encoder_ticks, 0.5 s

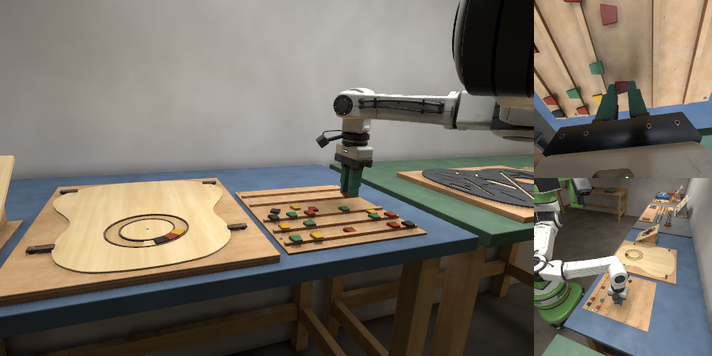R joints 69 78 -92 98 77 -89 123, 833 -250 36, 0 0 -100, 100 -6 0, 22. Torso joints 425. Base. Camera 167 315 295, 87 -42 -27, -43 -90 4
2830,2933,997,3163,2927,1032,3446,22,425,0,0,2048

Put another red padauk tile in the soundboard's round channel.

2749,2947,986,3298,2937,998,3449,13,425,0,0,2048
